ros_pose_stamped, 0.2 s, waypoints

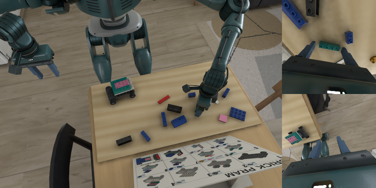R 340 -271 242, 0 0 -100, -2 -100 0, 50. L 484 315 28, -1 0 -100, -86 51 0, 85. Base. Camera 793 21 752, -50 5 -86, 18 98 -4
right_pose: {position: {x: 0.3404, y: -0.2710, z: 0.2416}, orientation: {x: 1.000, y: -0.011, z: 0.001, w: 0.001}}
right_gripper: {position: 0.0504}
left_pose: {position: {x: 0.4842, y: 0.3149, z: 0.0282}, orientation: {x: 0.494, y: -0.869, z: -0.001, w: 0.002}}
left_gripper: {position: 0.0854}
base: {forward: 0.0000, left: 0.0000, turn_left: 0.000}

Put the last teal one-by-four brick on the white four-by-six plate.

left_gripper: {position: 0.0514}
base: {forward: 0.0002, left: -0.0001, turn_left: 0.000}
